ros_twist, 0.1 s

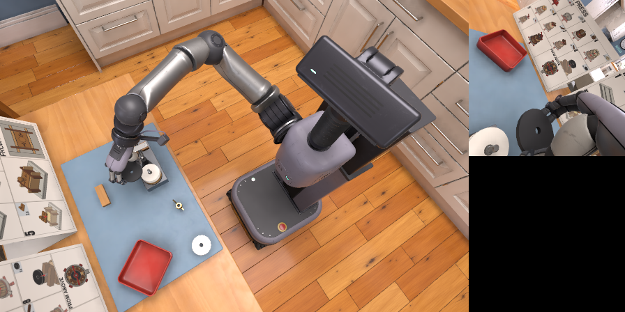R 543 -187 939, 0 0 -100, 89 45 0, 50, tips 13 6 105, 20 70 105, 6 68 105, -8 35 48. Base. Camera 442 142 1640, -23 -31 -92, -87 49 6

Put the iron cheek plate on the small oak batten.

twist: {linear: {x: 0.214, y: -0.009, z: -0.032}, angular: {x: -0.04, y: 0.04, z: -0.01}}
gripper: {position: 0.036}
thumb: {thumb_x: 0.000, thumb_y: 0.000, thumb_z: 0.000}
index: {index_x: 0.000, index_y: 0.000, index_z: 0.000}
middle: {middle_x: 0.000, middle_y: 0.000, middle_z: 0.000}
ring: {ring_x: 0.000, ring_y: 0.000, ring_z: 0.000}
cmd_vel: {linear: {x: 0.000, y: 0.000}, angular: {z: 0.00}}
